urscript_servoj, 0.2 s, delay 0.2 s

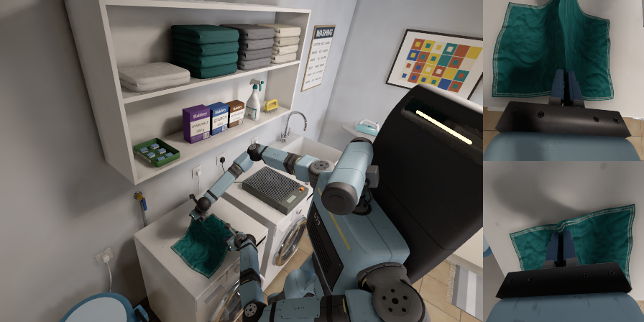R joints 71 54 -105 88 50 -60 -82, 625 -465 116, 29 -29 -91, -71 -71 0, 5. L joints 53 -12 -104 75 5 -50 -106, 452 -305 119, 55 -57 -61, -72 -70 0, 5. Torso joints 506. Camera 528 571 1203, -11 -83 -55, -99 8 8
servoj([1.2375, 0.9449, -1.8355, 1.5376, 0.8770, -1.0410, -1.4307]) # right
rq_move(242) # right
servoj([0.9316, -0.2048, -1.8118, 1.3076, 0.0828, -0.8778, -1.8497]) # left
rq_move(241) # left
set_torso([0.506])

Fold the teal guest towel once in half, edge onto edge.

servoj([1.3684, 0.9691, -1.8004, 1.6636, 0.9606, -1.2050, -1.4529]) # right
rq_move(248) # right
servoj([1.0681, -0.1056, -1.7367, 1.5471, 0.2255, -1.0140, -1.9051]) # left
rq_move(243) # left
